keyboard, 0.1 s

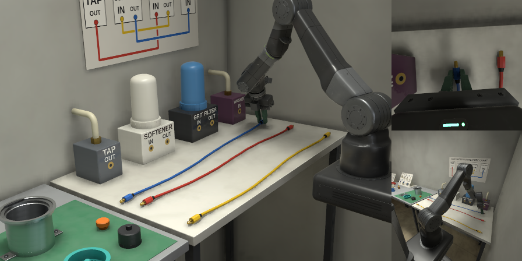R 260 611 1969, 20 94 28, 81 0 -59, 16. Camera 640, -1 31 95, 100 3 0

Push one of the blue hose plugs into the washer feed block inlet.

> d1 r13 x16
